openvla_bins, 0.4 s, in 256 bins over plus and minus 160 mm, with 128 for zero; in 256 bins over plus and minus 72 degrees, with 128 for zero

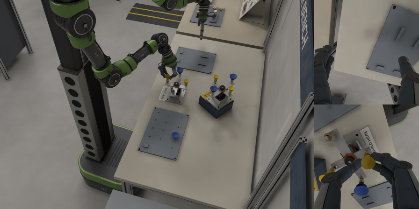R 63 -164 1733, -3 63 78, -80 -48 36, 14, tips 0 -16 145, 12 17 146, -12 15 147. L 296 -499 2042, -1 65 76, -6 76 -65, 126, tips 0 75 146, 12 -74 146, -12 -74 146. Base. Camera 1374, 1 -65 -76

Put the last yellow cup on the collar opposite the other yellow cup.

128 130 131 128 128 128 0 128 128 128 128 128 128 128 128 128 128 128 128 128 128 128 255 128 128 128 128 128 128 128 128 128 128 128 128
